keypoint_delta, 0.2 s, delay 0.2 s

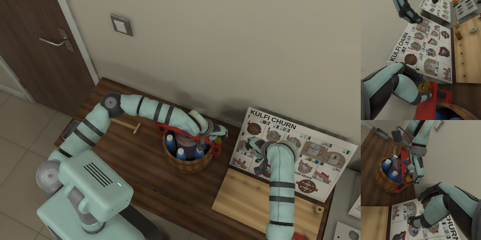R 222 1060 473, 0 100 0, -40 0 91, 42, tips 12 12 104, 17 66 105, 4 67 105. L 107 1147 572, 0 100 0, -94 0 -33, 22, tips 15 -22 104, 16 -57 105, 3 -56 104. Base. Camera 1352, -3 86 50, 100 4 0

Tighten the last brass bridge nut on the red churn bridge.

R500500500t500500500i500499500m500500500 L501501500512500506486500493t495468485i501522492m501508497 B500500500
